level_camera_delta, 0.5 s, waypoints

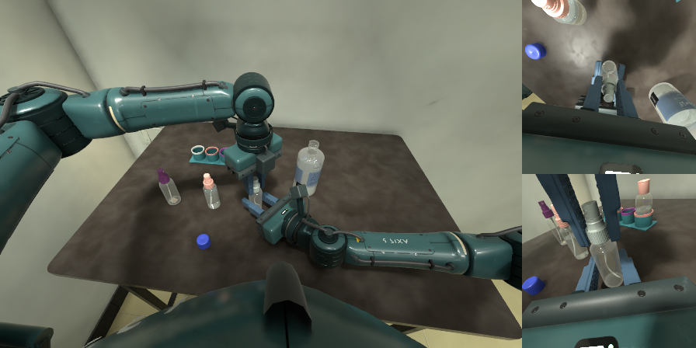R -20 405 318, -69 20 70, 71 0 70, 31. L -14 351 313, 0 100 0, 76 0 65, 22. Base. Head 5 45. Camera 441, 0 71 71, 100 0 0

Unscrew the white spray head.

R499500500499500500469 L500498499499501500511
